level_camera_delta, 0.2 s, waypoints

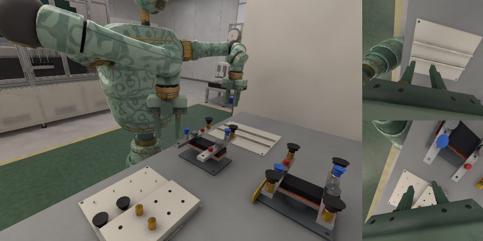R -36 244 481, 0 100 0, 100 0 1, 46. L 256 243 831, 0 100 0, 73 0 -69, 37. Base. Camera 393, 1 38 92, 100 -2 0

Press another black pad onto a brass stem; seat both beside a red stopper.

R471520460500486500500 L500500500500500500500 B500500500
